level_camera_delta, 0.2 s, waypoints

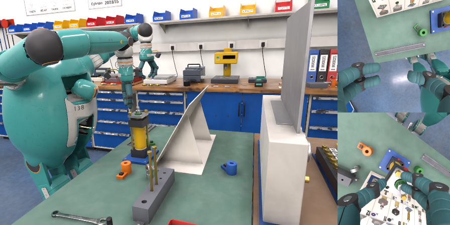R -165 209 923, 0 100 7, -26 -7 96, 24, tips 0 -21 145, 12 20 146, -12 20 147. L -114 152 1236, 0 100 0, -56 0 -83, 41, tips 0 30 129, 12 -28 130, -12 -28 130. Base. Camera 457, -1 26 96, 100 4 0

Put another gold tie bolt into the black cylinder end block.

R515498462500532501501t500500500i500501500m500500500 L500500500500500500501t500500500i500500500m500500500
